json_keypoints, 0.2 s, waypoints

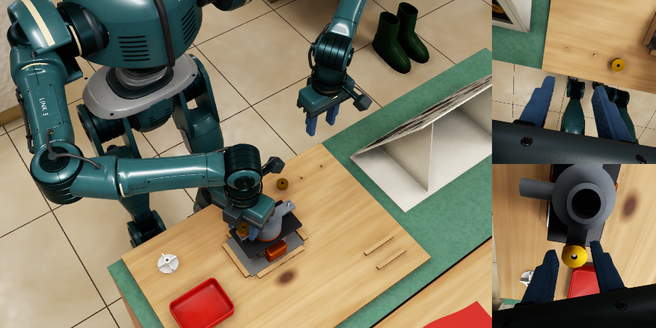R 513 -60 136, 0 0 -100, 92 38 0, 37. L 416 210 173, 0 0 -100, -1 -100 0, 44. Base. Camera 959 -367 1103, -48 34 -81, 57 82 0
{"right": {"points": [513.0, -60.5, 256.4, 486.5, -71.0, 136.3, 539.5, -49.0, 136.4]}, "left": {"points": [415.5, 210.6, 292.9, 415.3, 178.5, 173.0, 415.7, 242.4, 172.9]}, "base": [0.0, 0.0, 0.000]}

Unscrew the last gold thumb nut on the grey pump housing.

{"right": {"points": [512.7, -60.4, 256.2, 493.2, -60.3, 136.2, 532.6, -59.7, 136.3]}, "base": [-0.1, -0.2, 0.000]}
